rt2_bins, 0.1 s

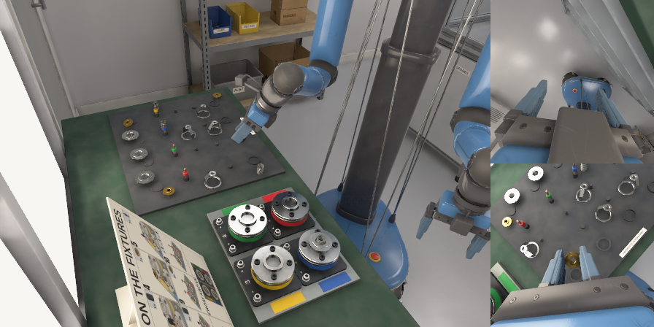R 426 -322 95, 14 -51 -85, -96 -27 0, 30. L 477 240 46, 0 0 -100, 0 -100 0, 94. Base. Camera 1133 81 704, -66 -36 -66, -49 87 2

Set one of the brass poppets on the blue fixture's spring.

0 142 146 129 128 127 139 253 128 128 128 128 128 128 0 128 128 128
